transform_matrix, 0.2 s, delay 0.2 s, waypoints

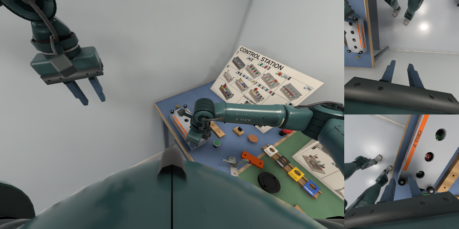R 371 -97 929, 1 1 -100, 88 -48 1, 34. L 362 216 1194, 0 0 -100, -34 94 0, 33. Base. Head 0 50. Camera 106 0 1430, 64 0 -77, 0 -100 0
right matrix: 0.480 0.877 0.014 0.371 0.877 -0.480 0.011 -0.097 0.016 0.007 -1.000 0.929; gripper: 0.034
left matrix: -0.940 -0.342 -0.005 0.362 -0.342 0.940 0.003 0.216 0.004 0.004 -1.000 1.194; gripper: 0.033
base: 0.000 0.000 0.000
head: -0.001 0.874

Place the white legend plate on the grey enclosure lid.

right matrix: 0.479 0.878 0.016 0.371 0.878 -0.479 0.012 -0.110 0.018 0.008 -1.000 0.958
left matrix: -0.935 -0.354 -0.003 0.362 -0.354 0.935 -0.002 0.216 0.003 -0.001 -1.000 1.194
head: -0.003 0.872
